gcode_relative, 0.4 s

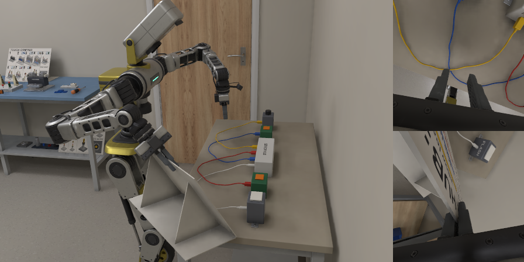R 344 -555 258, 66 -5 -75, 61 61 50, 3. L 388 217 152, 7 2 -100, 20 -98 0, 34. Base. Camera 666 -1581 806, -22 90 -37, 98 22 -4

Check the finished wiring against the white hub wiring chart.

T1 G91 G1 X5.4 Y10.6 Z36.3 A0.2 B0.2 C14.4 S0.4
